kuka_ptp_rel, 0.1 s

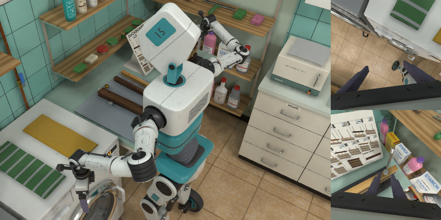R joints 121 108 -107 87 -108 68 14, 376 -746 1017, 48 -32 -82, -56 -83 0, 35. L joints 55 136 -78 130 100 -64 35, 150 517 947, 0 0 -100, 64 -77 -1, 128. Torso joints 388. Base. Camera -519 990 2254, 38 -60 -71, -82 -57 5

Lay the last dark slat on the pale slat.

R: PTP_REL {A1 0.64, A2 0.90, A3 0.47, A4 1.21, A5 -0.43, A6 1.16, A7 0.02}
L: PTP_REL {A1 0.00, A2 0.03, A3 0.14, A4 0.02, A5 0.08, A6 -0.12, A7 0.02}
